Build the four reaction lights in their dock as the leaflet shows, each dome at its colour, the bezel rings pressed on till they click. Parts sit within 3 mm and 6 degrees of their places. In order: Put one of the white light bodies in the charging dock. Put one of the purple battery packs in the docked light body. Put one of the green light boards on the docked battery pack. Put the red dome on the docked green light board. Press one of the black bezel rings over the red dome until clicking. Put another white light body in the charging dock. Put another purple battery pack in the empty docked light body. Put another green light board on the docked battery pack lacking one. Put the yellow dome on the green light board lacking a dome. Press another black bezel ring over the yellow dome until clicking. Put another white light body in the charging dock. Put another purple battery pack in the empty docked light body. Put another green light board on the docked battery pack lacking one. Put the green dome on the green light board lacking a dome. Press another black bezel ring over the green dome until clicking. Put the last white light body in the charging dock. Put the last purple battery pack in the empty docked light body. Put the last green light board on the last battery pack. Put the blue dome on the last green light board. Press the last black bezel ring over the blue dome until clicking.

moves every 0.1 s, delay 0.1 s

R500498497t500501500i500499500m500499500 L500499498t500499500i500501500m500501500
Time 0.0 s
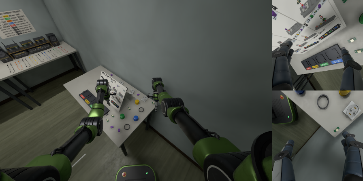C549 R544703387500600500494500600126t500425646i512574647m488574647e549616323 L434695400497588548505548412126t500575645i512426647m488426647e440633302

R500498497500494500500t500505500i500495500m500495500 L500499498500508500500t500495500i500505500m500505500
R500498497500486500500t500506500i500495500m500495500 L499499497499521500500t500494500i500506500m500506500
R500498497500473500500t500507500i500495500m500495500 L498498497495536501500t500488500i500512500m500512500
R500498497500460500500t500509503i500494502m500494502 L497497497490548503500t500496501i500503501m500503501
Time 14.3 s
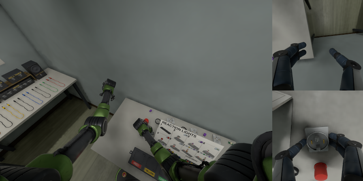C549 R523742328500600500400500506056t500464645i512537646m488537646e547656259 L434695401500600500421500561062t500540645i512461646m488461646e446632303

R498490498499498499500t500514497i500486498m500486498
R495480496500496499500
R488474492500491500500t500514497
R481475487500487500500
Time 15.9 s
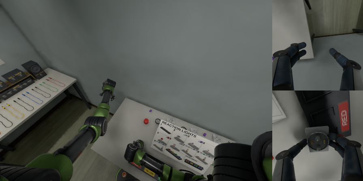C549 R504732292501600501440501420053t500466645i512536646m488536646e568656240 L434695401500600500421500561062t500540645i512461646m488461646e446632304

R506509480499488500500
hold
R501502496
hold
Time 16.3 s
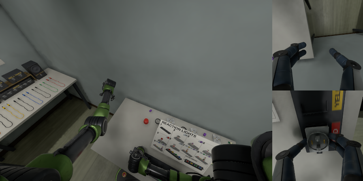C549 R506734284501600500456500410053t500466645i512536646m488536646e575654239 L434695401500600500421500561062t500540645i512461646m488461646e445632304

hold
hold
R501505500500500502500
R502510501
R502510501500500502500
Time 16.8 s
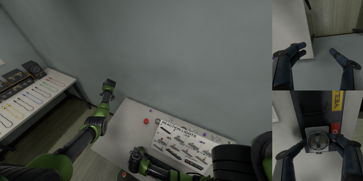C549 R506735284500600500457500410053t500466645i512536646m488536646e576654238 L434695401500600500421500561062t500540645i512461646m488461646e446632304

hold
hold
hold
hold
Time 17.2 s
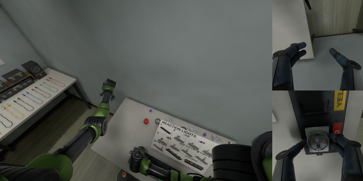C549 R506737284498600499457498410053t500466645i512536646m488536646e576654238 L434695401500600500421500561062t500540645i512461646m488461646e446632304

R501502501501499500500
R500501502
hold
hold
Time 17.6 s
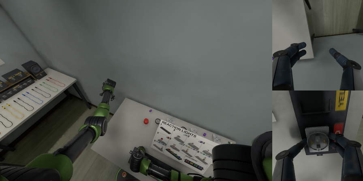C549 R506737284498600499457498410053t500466645i512536646m488536646e576654238 L434695401500600500421500561062t500540645i512461646m488461646e446632304

hold
hold
R501502500t500511498i500490499m500490499
R501503500t500504500i500497500m500497500
R501503500t500499500i500501500m500501500
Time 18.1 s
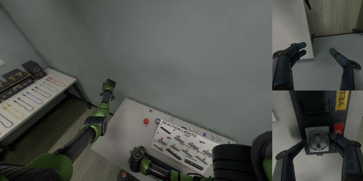C549 R506738285498600500457499410053t500466644i512536646m488536646e576654238 L434695401500600500421500561062t500540645i512461646m488461646e446632304

Rt500498500i500502500m500502500
Rt500496500i500503500m500502500
R500499500t500495500i500504500m500503500
R500486500t500492501i500505500m500504500
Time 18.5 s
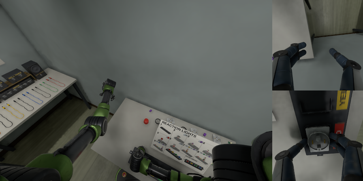C549 R506738285498600500457499410058t500464644i512539646m488539646e576654238 L434695401500600500421500561062t500540645i512461646m488461646e446632304

R501469501t500492501m500504500
R501446502t500496500i500501500m500501500
R502428505500501500500t500501500i500498500m500499500
R504418513500503500500t500502500
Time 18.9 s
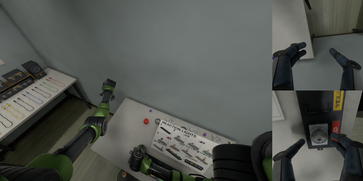C549 R506727286498600500457499410069t500457645i512543646m488542647e577654237 L434695401500600500421500561062t500540645i512461646m488461646e446632303

R507417524500506499500t500504500i500496500m500496500
R512427541500509499500i500498500m500498500
R517442556500513499500t500507500i500495500m500494500
R523464569500515499500t500505500i500495500
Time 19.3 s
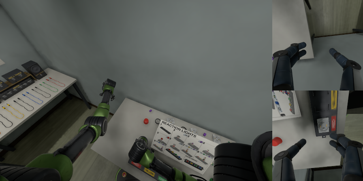C549 R509702295498600500451499413062t500460645i512540646m488540647e576654234 L434695401500600500421500561062t500540645i512461646m488461646e446632304

R529482577500517499500t500505500i500495500m500495500
R535494582501517498500t500505500i500495500m500495500
R541498584501517498500t500505500i500495500m500495500
R546498582501517498500i500495500m500495500
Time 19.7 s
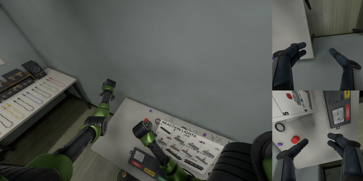C549 R518696319498600499436498423049t500467645i512534646m488533647e562657238 L434695401500600500421500561062t500540645i512461646m488461646e446632304

R550498579501516499500t500501500i500499500m500499500
R554499577501516499500t500506499i500496500m500495499
R557499575501516499500t500502500i500499500m500498500
R561500572501516498500t500506499i500495499m500495499
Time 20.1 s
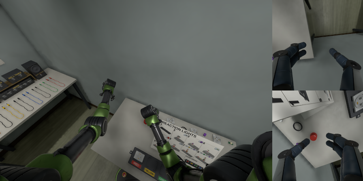C549 R533696344499600499424498435041t500472645i512530646m488529646e552657252 L434695401500600500421500561062t500540645i512461646m488461646e446632303

R565501566501515499500t500498500i500499500m500501500
R570508546501513499500t500497501
R573517523501510499500i500501501m500502501
R565531499
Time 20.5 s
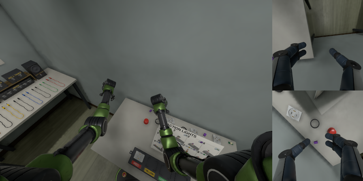C549 R554698363499600499414499448041t500471645i512528646m488529646e550654269 L434695400500600500421500561062t500540645i512461646m488461646e446632303

R554541484
R539542479
R527535481
R515523488
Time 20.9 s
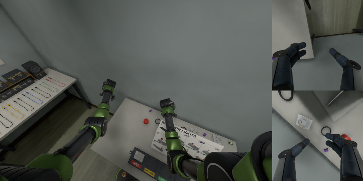C549 R570710360499600499413499451042t500470646i512529647m488529647e554655266 L434695400500600500421500561062t500540645i512461646m488461646e445632303

hold
hold
hold
hold
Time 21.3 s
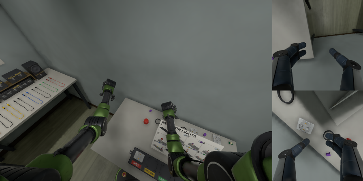C549 R573714358500600500413500451042t500470646i512529647m488529647e555656263 L434695401500600500421500561062t500540645i512461646m488461646e446632303

hold
B501502505
B505508518
B510516536
B513523550
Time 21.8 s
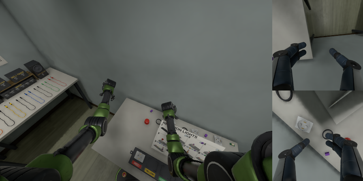C549 R572714359500600500413500451042t500470646i512529647m488529647e553656264 L433694401499600500421499561062t500540645i512461646m488461646e444632304

B515526556
B514525554
B512520545
B507513529
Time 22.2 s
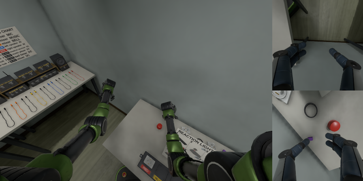C549 R572714358500600500413500451042t500470646i512529647m488529647e552656264 L433695401500600500421500561062t500540645i512461646m488461646e442632302

hold
hold
hold
hold
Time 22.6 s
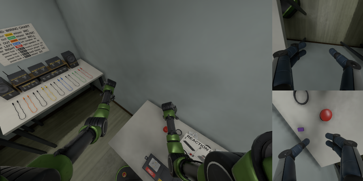C549 R574714358500600500413500452042t500470646i512529647m488529647e556656262 L435695400500600500421500561062t500540645i512461646m488461646e447633302

hold
hold
hold
hold
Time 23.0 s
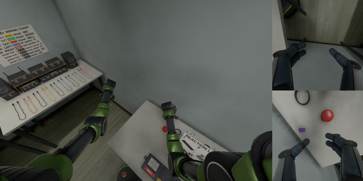C549 R573714358500600500413500451042t500470646i512529647m488529647e554656263 L434695401500600500421500561062t500540645i512461646m488461646e445632303

hold
hold
hold
hold
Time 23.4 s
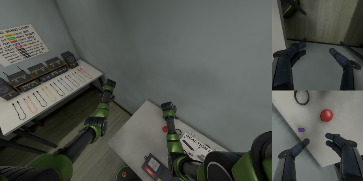C549 R573714358500600500413500451042t500470646i512529647m488529647e554656263 L434695401500600500421500561062t500540645i512461646m488461646e445632303

hold
R509500504501500498500
R521501508502501497500
R532508514504501493500
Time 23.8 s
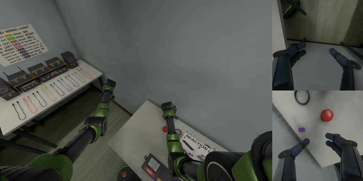C549 R574714359500600500413500451042t500470646i512529647m488529647e555656263 L434695401500600500421500561062t500540645i512461646m488461646e446632303

R538516518505502491500
R535525518505501491500
R528530516504501494500
R520532510
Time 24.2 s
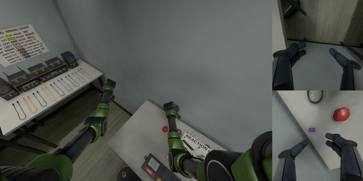C549 R584718364508600504412509453042t500470646i512529647m488529647e556655268 L434695401500600500421500561062t500540645i512461646m488461646e445632303

R513531506501501498500
R509529502
R505526501
R503525500
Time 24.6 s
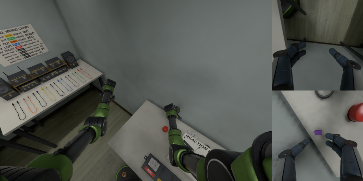C549 R590729367511599506412513454042t500470646i512529647m488529647e557653273 L434695400500600500421500561062t500540645i512461646m488461646e446632303

R501522499
R500515499
hold
hold
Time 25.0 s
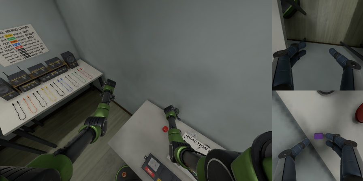C549 R591736368512599506412513454042t500470646i512529647m488529647e558652276 L434695400500600500421500561062t500540645i512461646m488461646e446632303

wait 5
R499499500
hold
hold
R500499499
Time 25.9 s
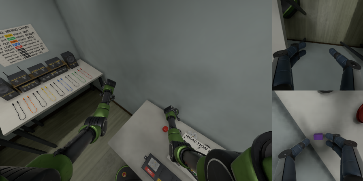C549 R591737368512599506412513454042t500470646i512529647m488529647e558652276 L434695400500600500421500561062t500540645i512461646m488461646e446632303

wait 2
R500507499
R500514499501500500500
R500513499
hold
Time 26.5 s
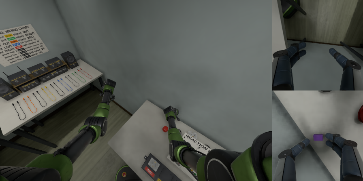C549 R591739368512599506412513454042t500470646i512529647m488529647e558652277 L434695401500600500421500561062t500540645i512461646m488461646e446632303

hold
R500500498
hold
hold
hold
